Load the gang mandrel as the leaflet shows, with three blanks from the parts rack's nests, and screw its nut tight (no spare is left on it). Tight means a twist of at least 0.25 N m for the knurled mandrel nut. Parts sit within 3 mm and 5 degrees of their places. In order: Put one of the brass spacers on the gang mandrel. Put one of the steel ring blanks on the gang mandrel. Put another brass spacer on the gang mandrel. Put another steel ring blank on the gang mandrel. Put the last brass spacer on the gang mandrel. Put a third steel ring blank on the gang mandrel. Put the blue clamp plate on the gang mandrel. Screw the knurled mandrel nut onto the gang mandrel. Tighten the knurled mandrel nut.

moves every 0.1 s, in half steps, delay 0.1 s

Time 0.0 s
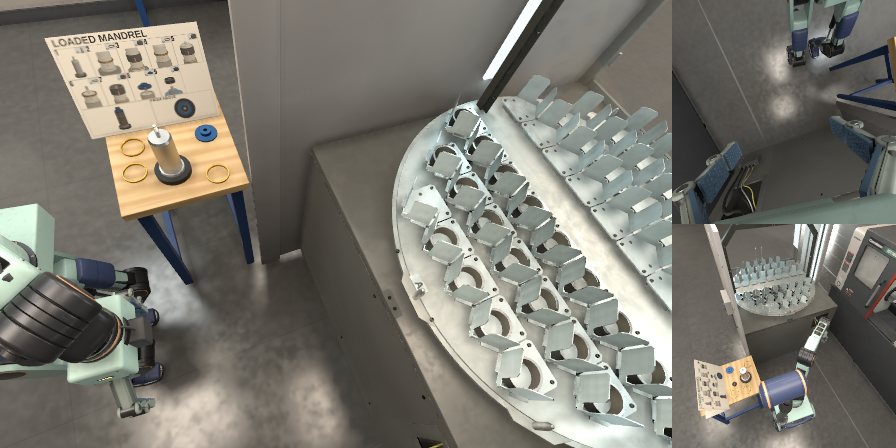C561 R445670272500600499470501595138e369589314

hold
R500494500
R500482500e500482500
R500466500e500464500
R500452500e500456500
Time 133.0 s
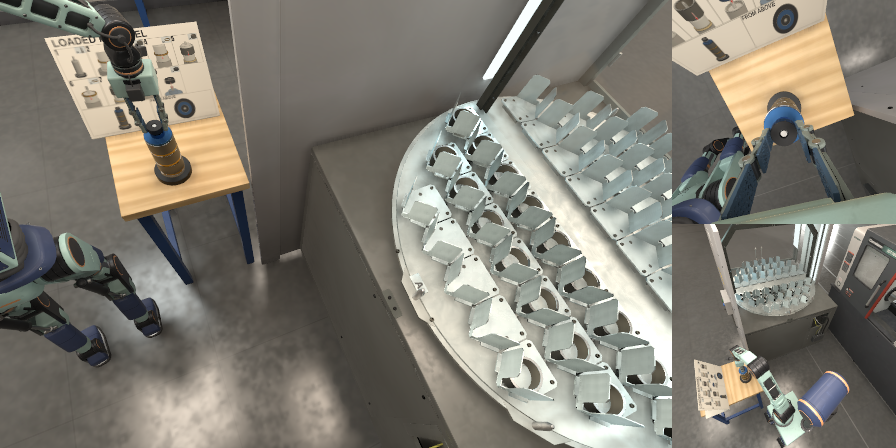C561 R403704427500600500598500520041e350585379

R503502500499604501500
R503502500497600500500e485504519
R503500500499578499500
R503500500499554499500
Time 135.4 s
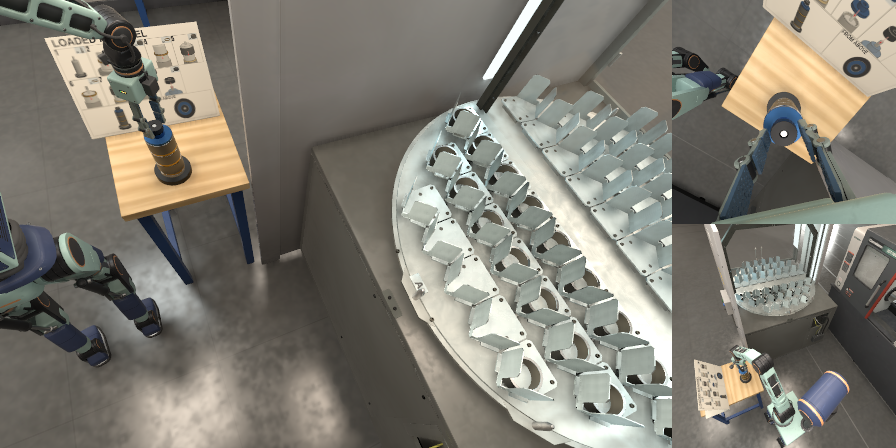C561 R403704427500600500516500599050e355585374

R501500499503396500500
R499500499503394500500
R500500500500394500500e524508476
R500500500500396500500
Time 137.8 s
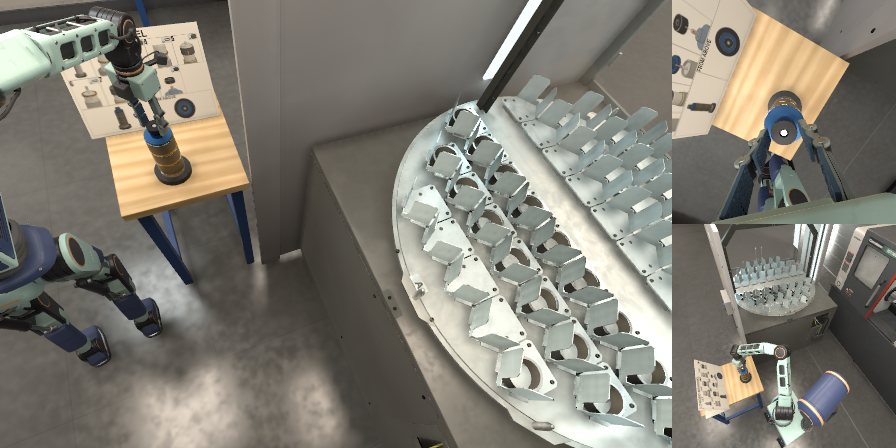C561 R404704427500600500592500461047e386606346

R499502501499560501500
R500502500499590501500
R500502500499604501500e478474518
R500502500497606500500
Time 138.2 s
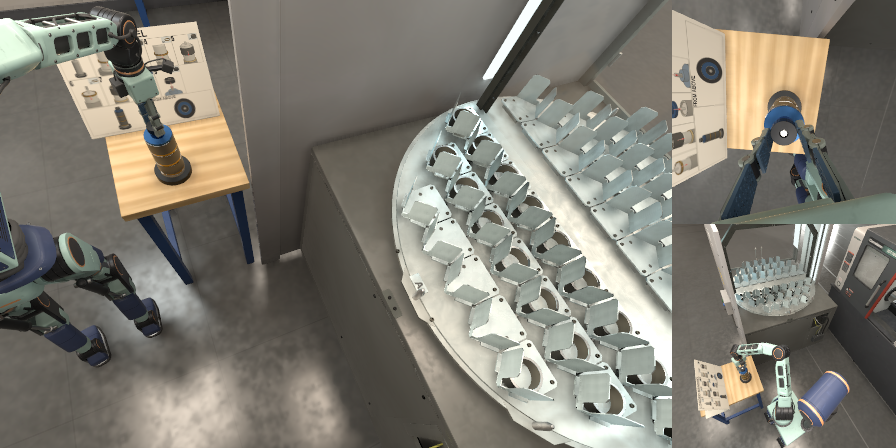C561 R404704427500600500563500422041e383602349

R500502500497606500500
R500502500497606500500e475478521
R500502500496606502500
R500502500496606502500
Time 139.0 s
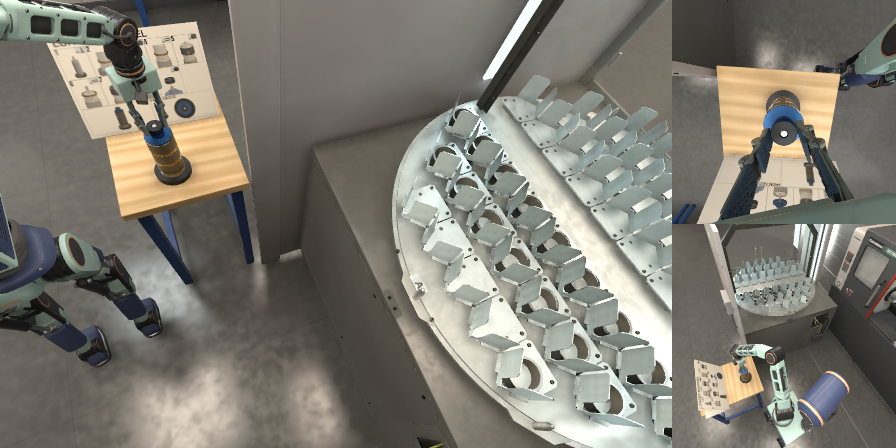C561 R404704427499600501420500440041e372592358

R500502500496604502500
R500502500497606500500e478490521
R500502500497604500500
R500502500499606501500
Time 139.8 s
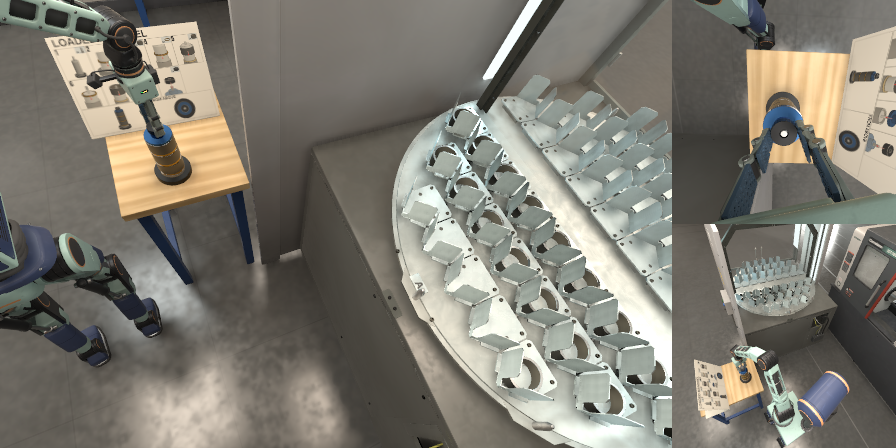C561 R403704427500600501441499581041e361587367

R500502500497606500500
R500502500497608500500e484496520
R500502500497604500500
R500502500497606500500
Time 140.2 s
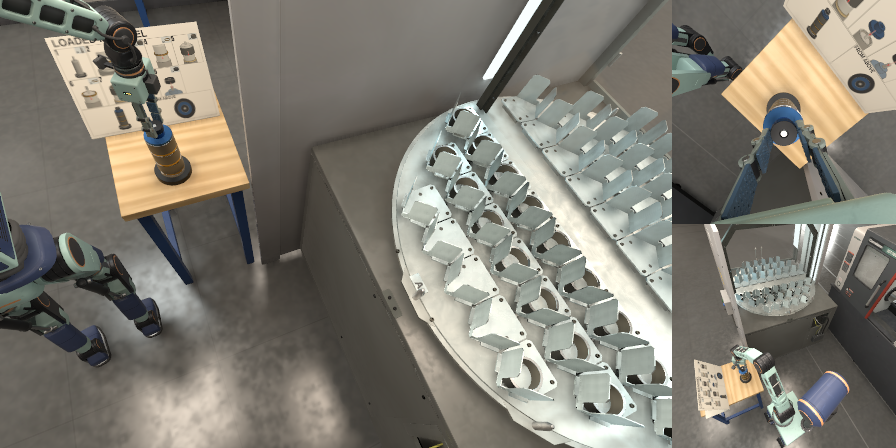C561 R403705427500600501516499599041e357585372

R500502500497606500500
R500502500496604502500e484502520
R500502500496606502500
R501502499497606500500
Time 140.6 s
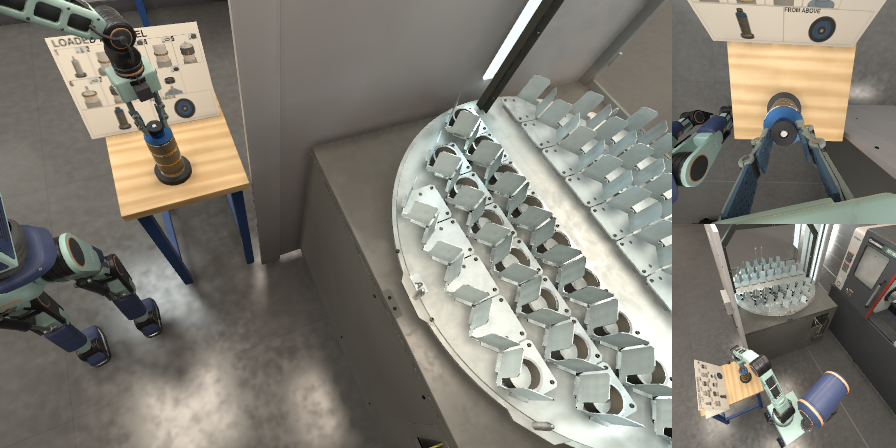C561 R403705427500600501582500557041e353585376

R501502499497604500500
R503502500497606500500e485502522
R503502500497606500500
R503502500497602500500
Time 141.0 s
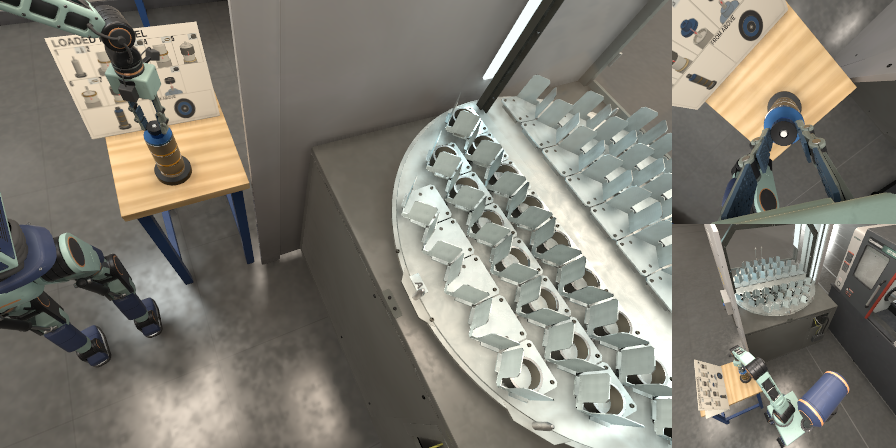C561 R403705427500600500598500482041e349585381

R503502500499578499500
R503502500499552499500
R503502500499526499500
hold
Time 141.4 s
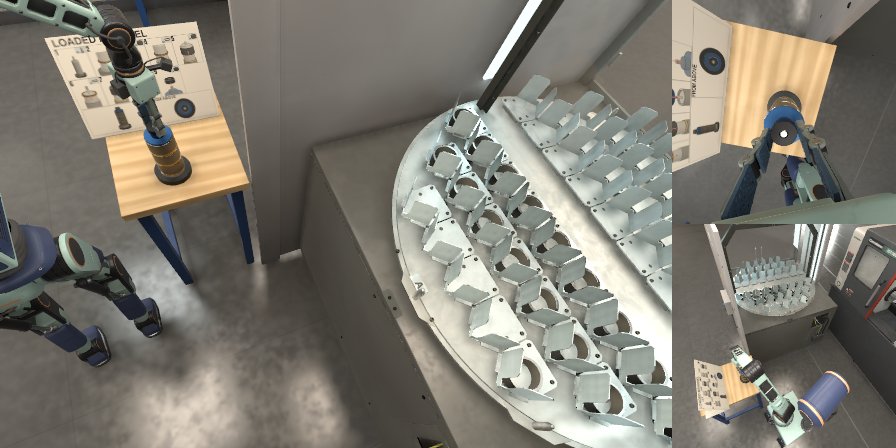C561 R403705427499600500576500435041e345586385

hold
R503502500501488499510
R503502500501470499508e509498487
R503502500500438500500
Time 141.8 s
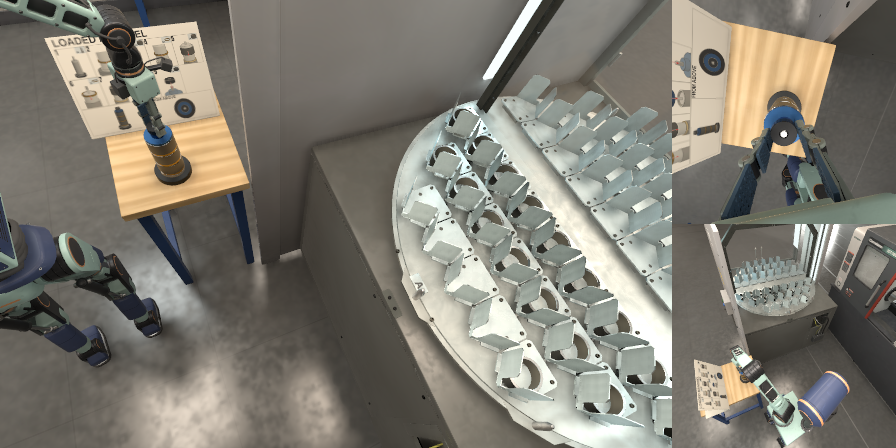C561 R403705427500600500579500438044e345586385

R500500500500410500500
R499498501503398500500
R499500499503394500500
R501500499501394501500e523498475
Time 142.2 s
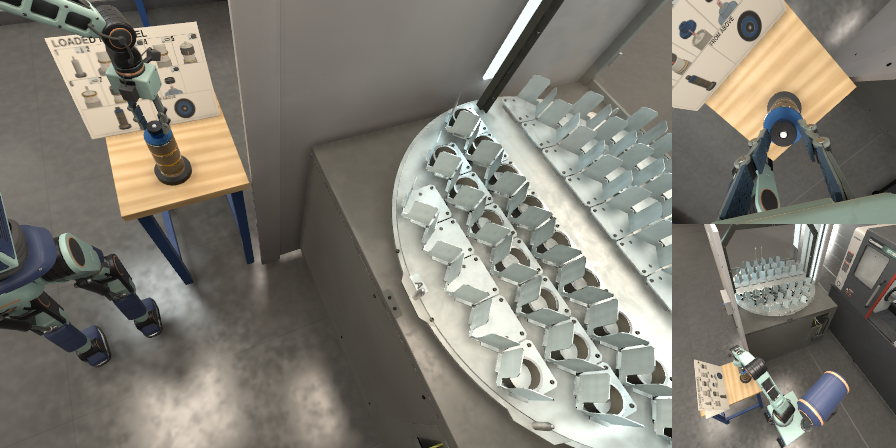C561 R403705427500600500600500500050e349585381

R500500500501394501500
R500500500501394501500
R497500500503396500500
R500500500503396500500e522502476
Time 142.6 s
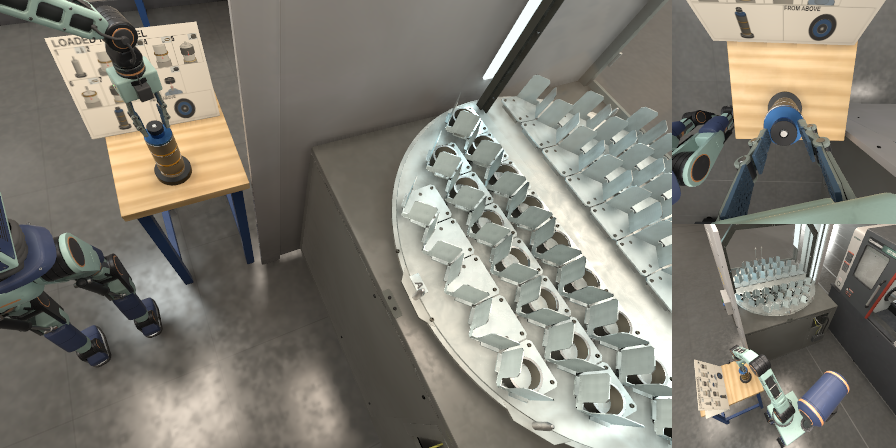C561 R403705427499600500570500572050e353585377

R500500500501394501500
R501500501501394501500
R499500501503398500500
R499500499503396500500e522504476
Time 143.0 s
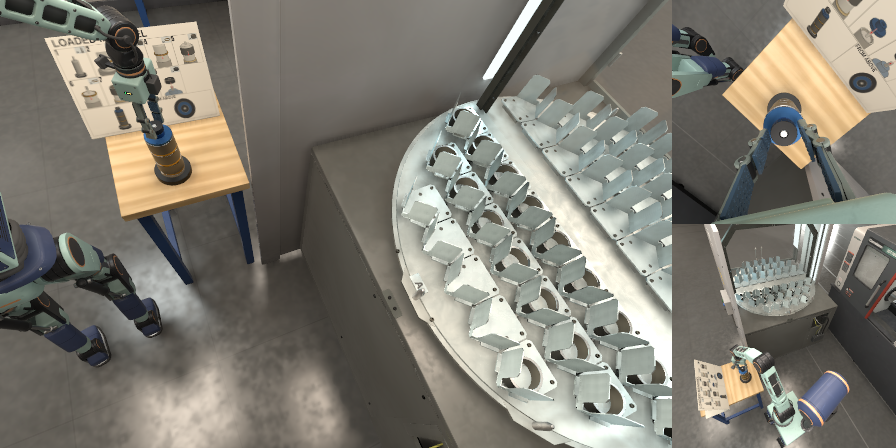C561 R403705427499600500498500600050e357586373

R499500499501394501500
R503500500501396501500
R501500501503396500500
R499500499503396500500e524510476
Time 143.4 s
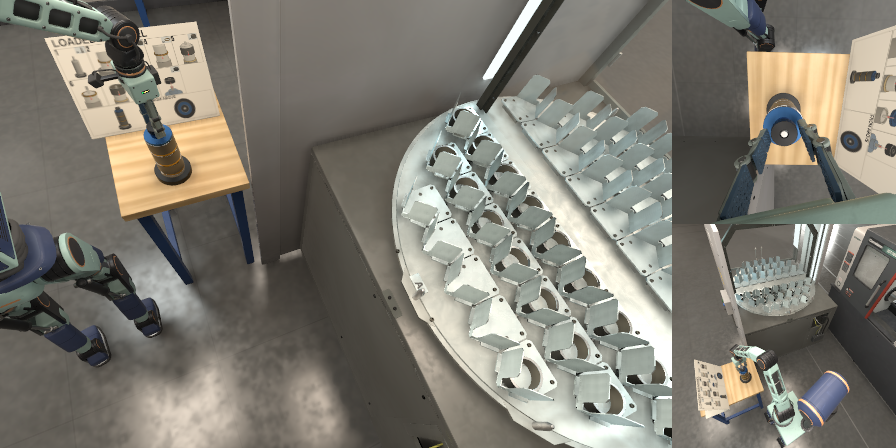C561 R404705427499600500427499569050e362587368

R499500499503394500500
R500500500501394501500
R499500501501394501500
R500500500503396500500e524514476
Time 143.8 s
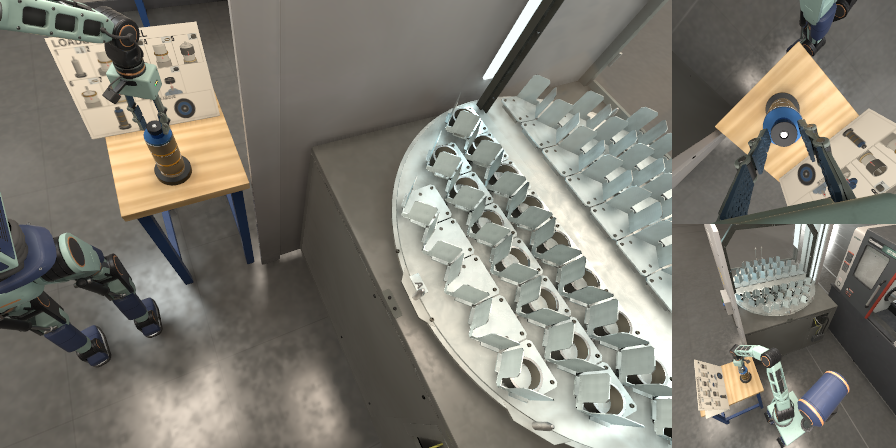C561 R403705427499600499400499497050e367589363

R500500500503396500500
R500500500503396500500
R499500501503394500500
R500500500503394500500e529520475
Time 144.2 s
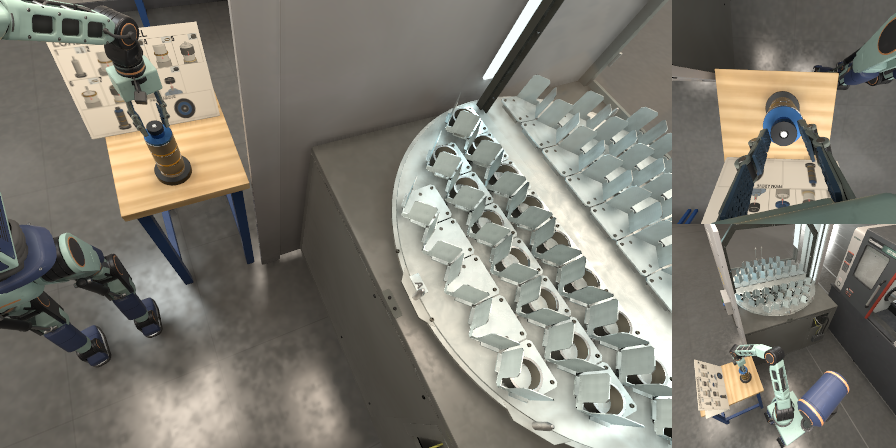C561 R403705427499600499432499427050e372592359

R500500500503394500500
R500500500503396500500
R499500499503396500500
R500500500503396500500e527528476
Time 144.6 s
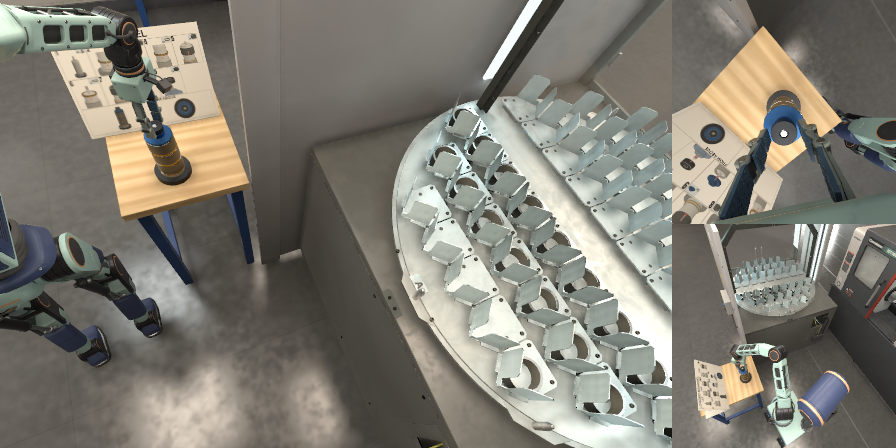C561 R403705427500600500504500400050e377596354

R500500500503394500500
R500500500503396500500
R500500500503400500500
R500500500500420500500e522526485
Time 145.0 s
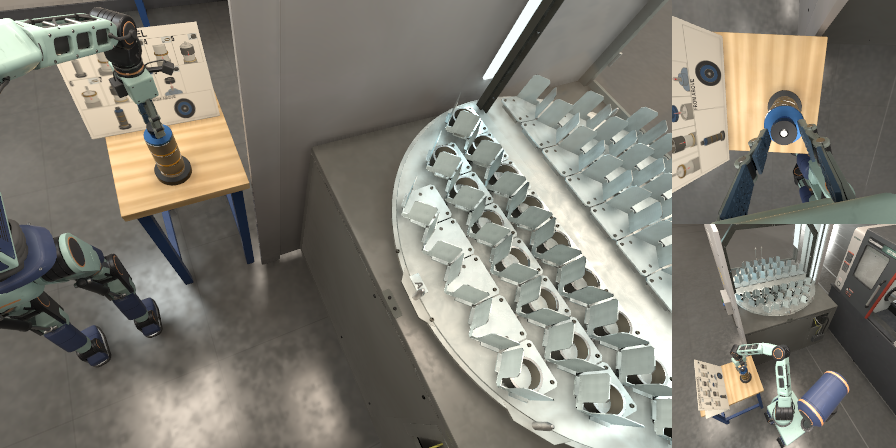C561 R403705427500600500574500433050e383602349

R500502500500452500484
R500502500500486500500
R500500500500520500500
R499500499499558501500
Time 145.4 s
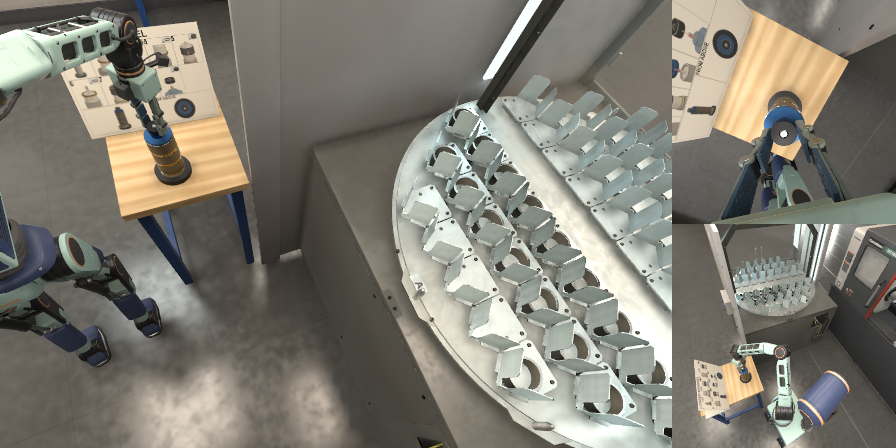C561 R404705427500600500589500455041e386606347

R499500499497590500500
R499500499497604500500e477472519
R499500499497606500504
R500500500497604500500
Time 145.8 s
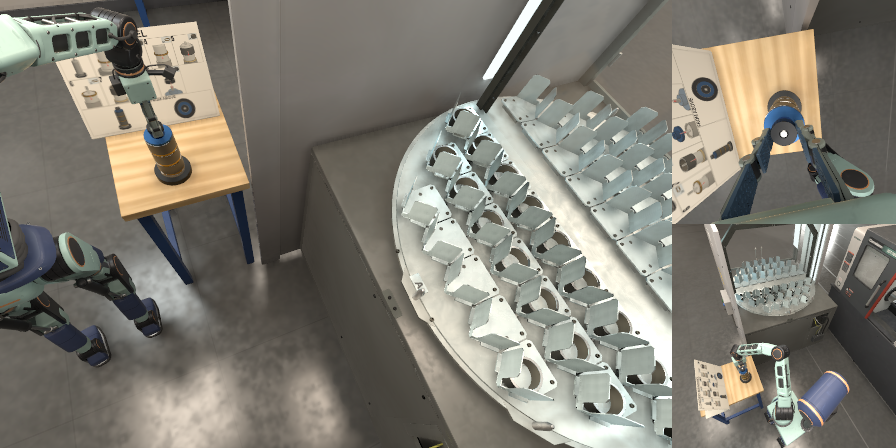C561 R404705427500600500543500410041e382601350

R500500500494606500500
R500500500494604500500e477482525
R499500499496604502500
R499500499497604500500
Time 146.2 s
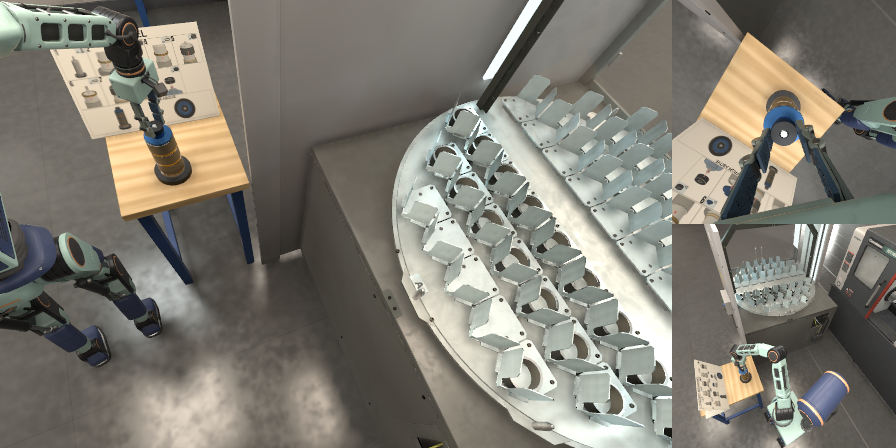C561 R404705427499600500466500406041e376595355

R499500499494606500500
R499502499494606500500e477486525
R499502499496606502500
R499502499497604500500
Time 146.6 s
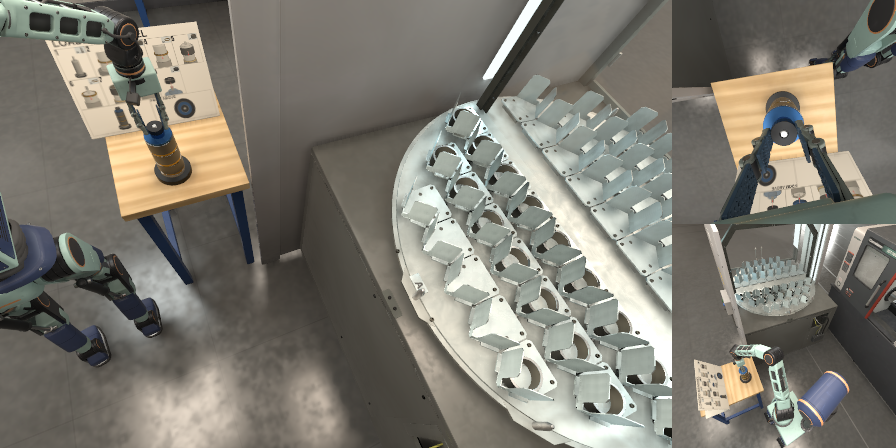C561 R404705427499600499409499458041e370591360

R499502499497606500500
R499502499497606500500e481490521
R499502499497604500500
R499502499496606502500
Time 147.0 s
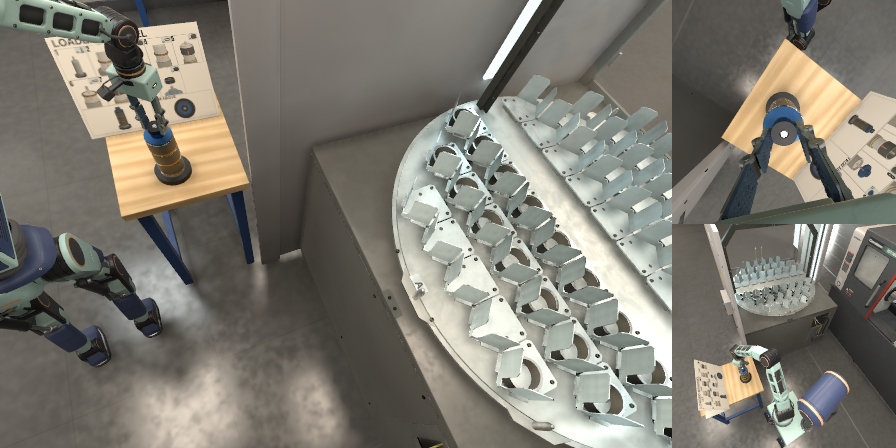C561 R404705427499600500406499535040e365588364

R499502499496606502500
R499502499497604500500e481494521
R499502499496604499500
R500502500496606499500
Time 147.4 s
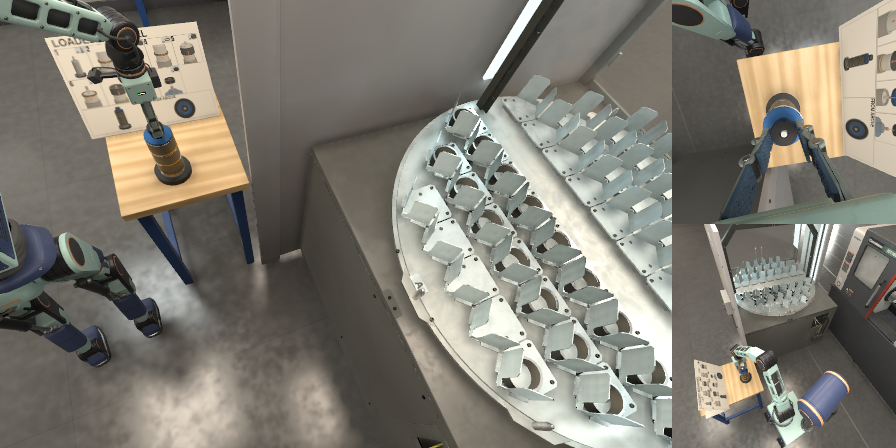C561 R403705427499600501459499591040e361587369

R500502500497606500500
R501502499497606500500e484498518
R501502499497606500500
R501502499497606500500
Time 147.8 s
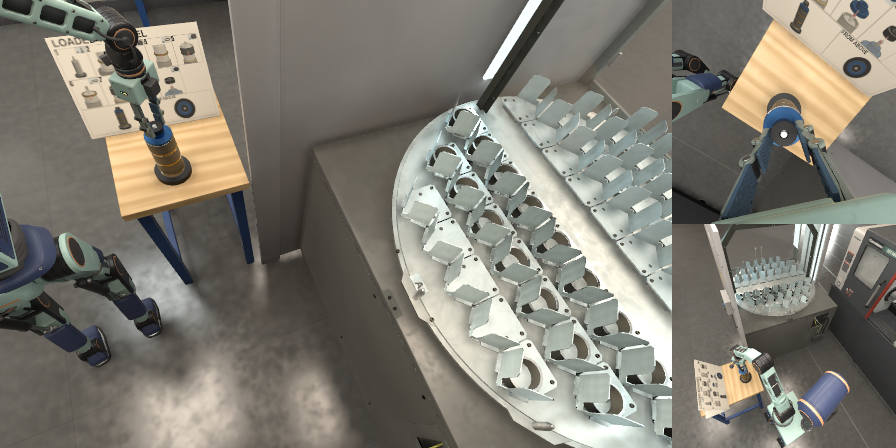C561 R403705427499600501537500593040e356586373

R501502499496604499500
R501502499494604500500e484502520
R501502499497604500500
R501502499497606500500
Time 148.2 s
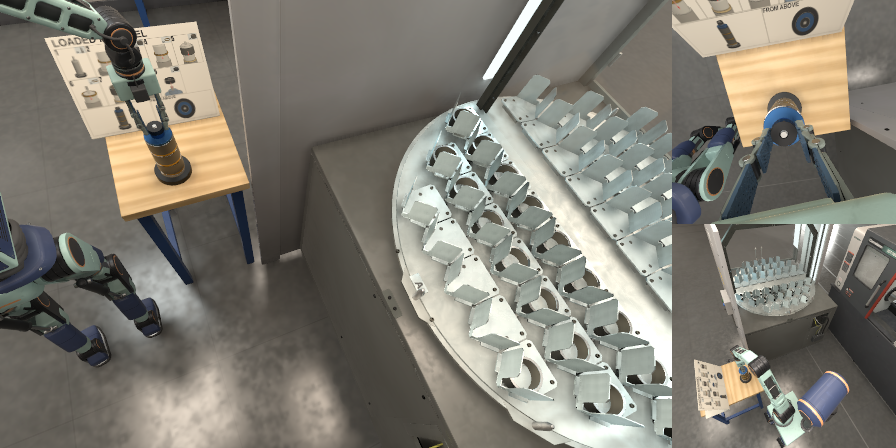C561 R403705427500600500592500540040e352585378

R501500499497606500500
R501500499497606500500
R501500499497600500500e487502518
R501500499497580500500
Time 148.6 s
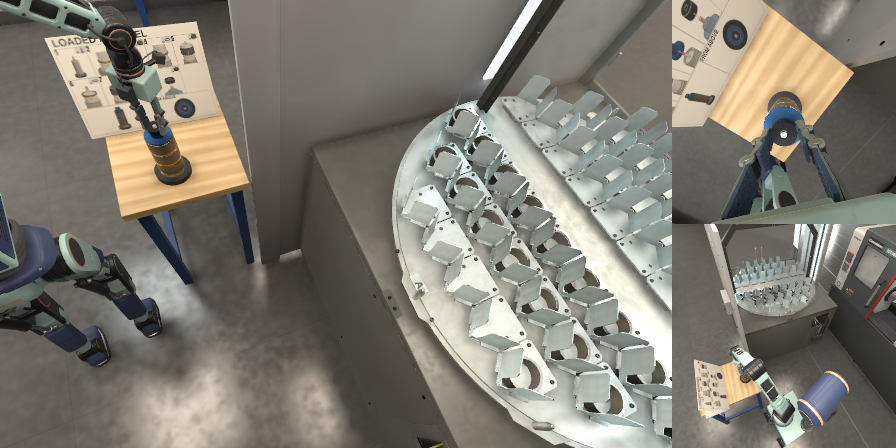C561 R403705427499600500593501462040e348586383

R501500499499552499500
R501500499499526499500
hold
hold
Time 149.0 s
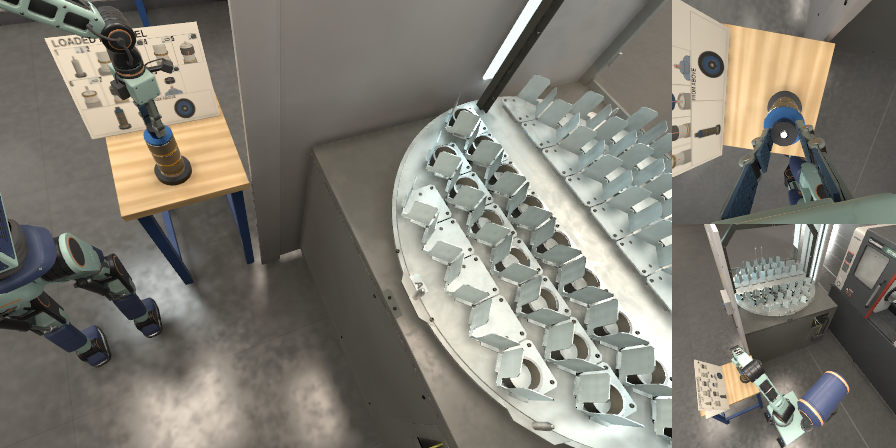C561 R403705427499600500575501434040e346586385

R501500499499488499510
R501500499499470499500
R501500499500438500500
R501500501501410499500
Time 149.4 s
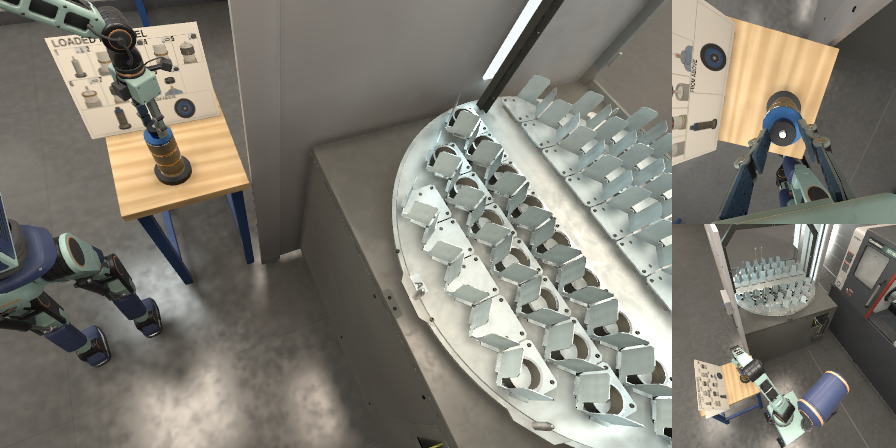C561 R403705427500600500584500446050e346586384

R500500500501398499500
R499500501503396500500e522496474
R499500501503396500500
R500500500503396500500
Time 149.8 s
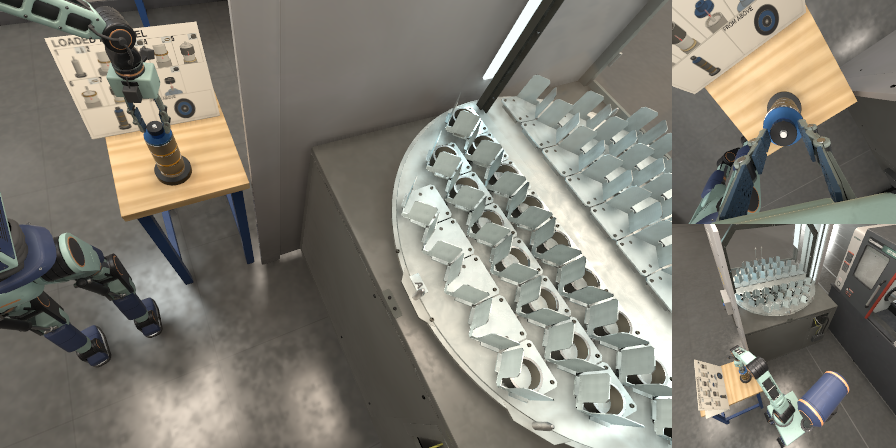C561 R403705427500600501598500519050e350585380

R499500501503394500500
R500500500501396499500e522502476
R500500500501398499500
R500500500501398501500
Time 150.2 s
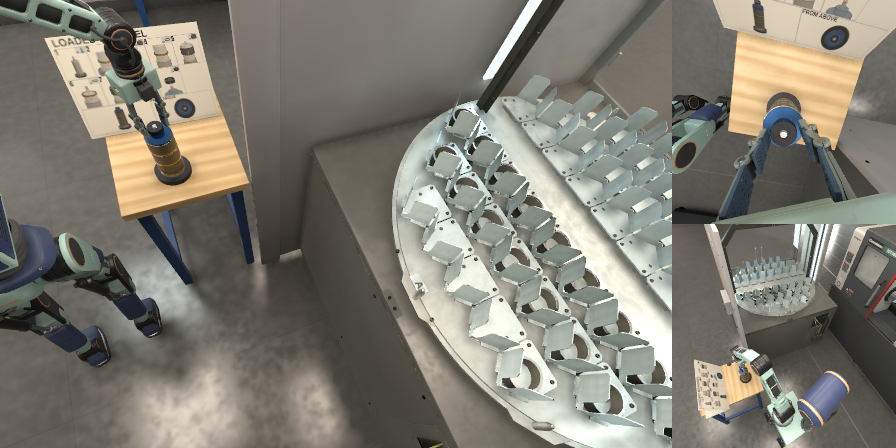C561 R403705427500600501556499583050e354585375

R500500500501396501500
R500500500503396500500
R500500500503396500500e523504475
R500500500503398500500
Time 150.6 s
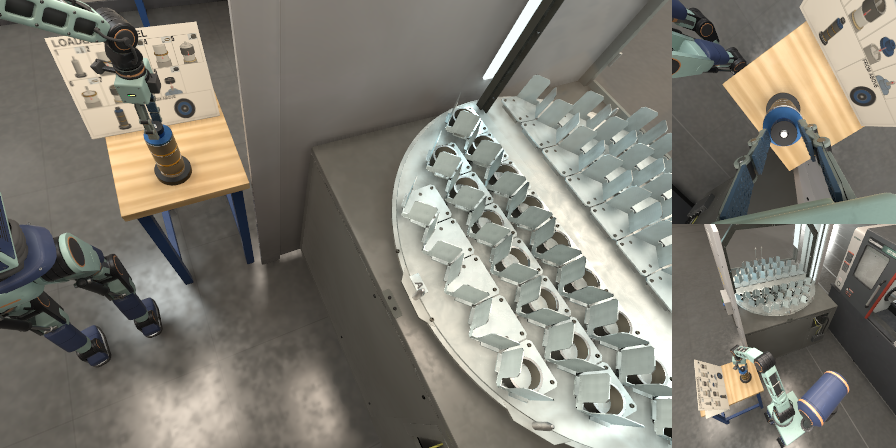C561 R403705427499600501481498598050e358586371

R500500500503398500500
R499500501503396500500
R500500500501396499500e524510476
R500500500501396499500
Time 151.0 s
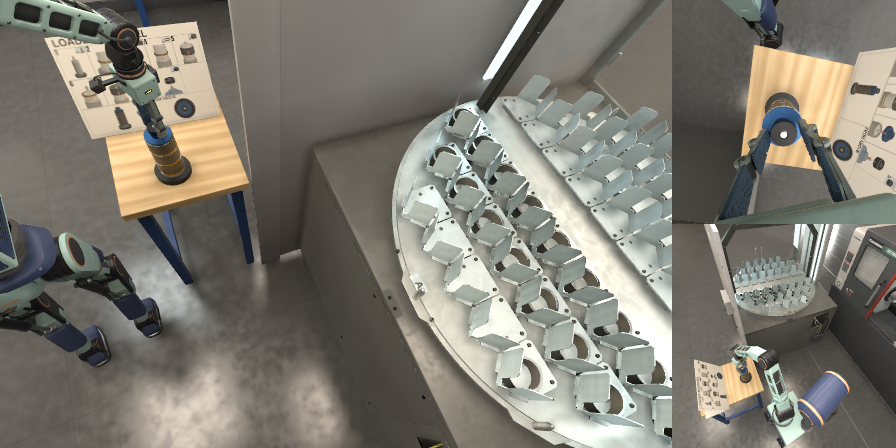C561 R403705427498600501418498557050e363587367

R500500500503396500500
R499500499503398500500
R500500500503396500500e526514475
R500500500503402500500
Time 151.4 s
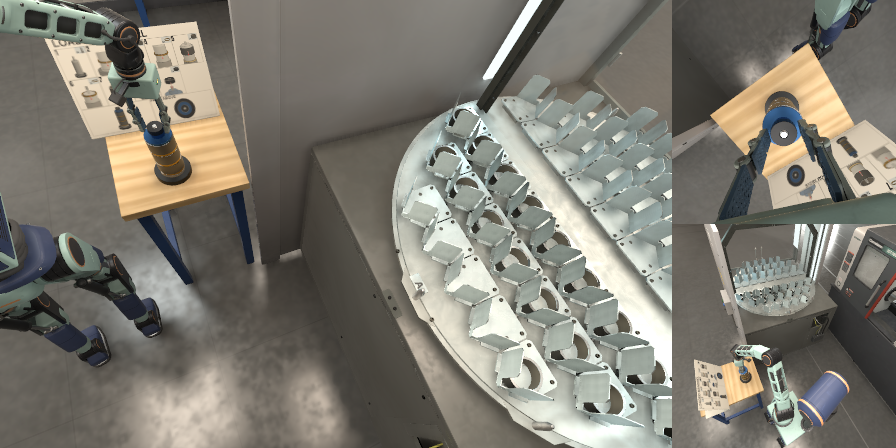C561 R403705427498600501402499482050e368590362

R501500499501424499500
R500500500501450499479
R497500500500486500500
R500500500499520501500
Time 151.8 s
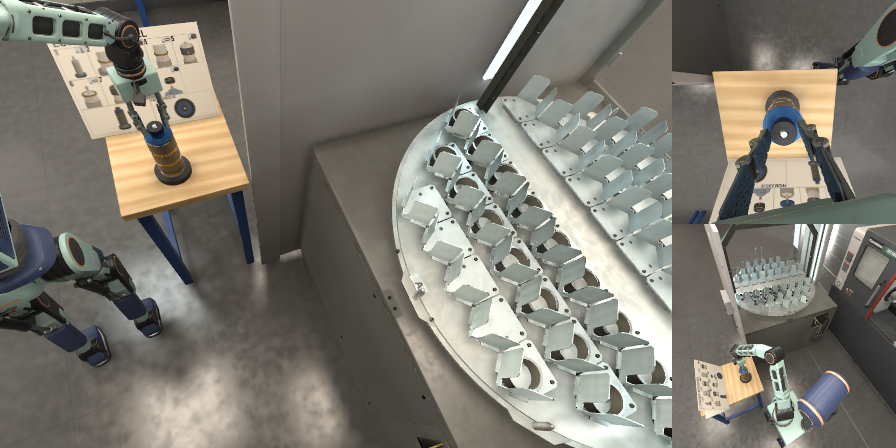C561 R403705427499600500422499437044e372592358

R499500499499560501500
R499500499497592500500e482490516
R499500499496606502500
R499502499497610503500
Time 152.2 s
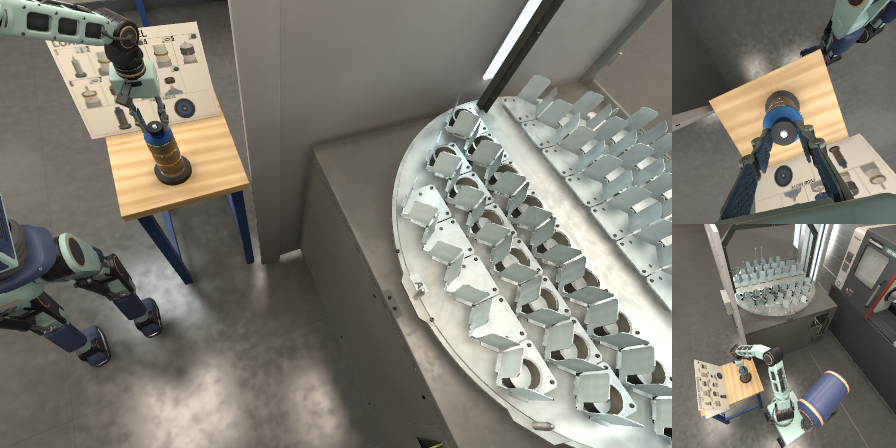C561 R404705427499600501402499482041e369590360

R499502499497610503500
R499502499497608503500
R499502499497610503500e483494522
R499502499497608503500
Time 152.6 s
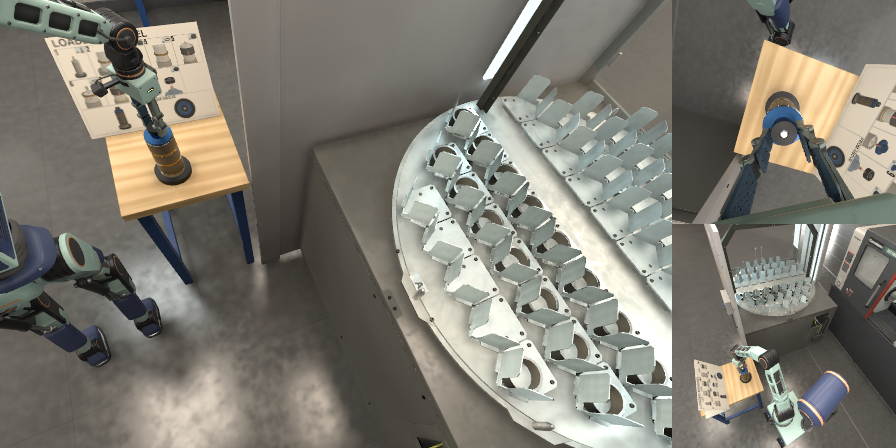C561 R404705427500600502421499561041e363587366

R500502500497606503500
R500502500497606503500
R500502500497608500500e481496521
R500502500497612500500
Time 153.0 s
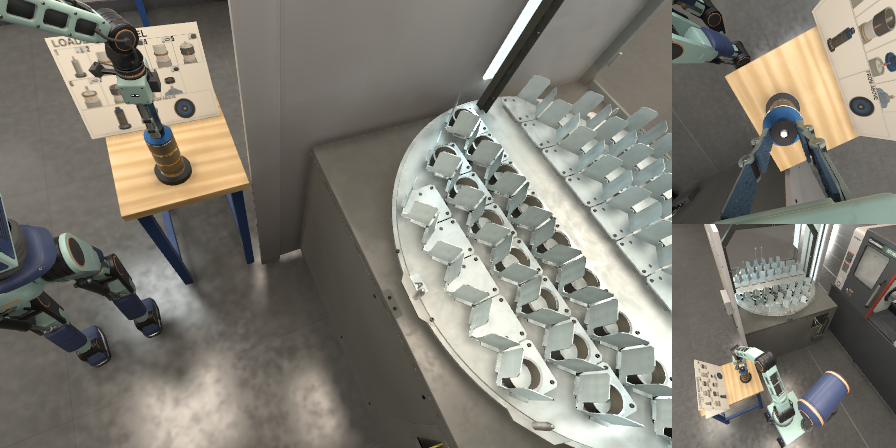C561 R404705427499600502489498599041e359586370

R500502500497610500500
R500502500496604502500
R500502500496574502500
R500502500499546501500
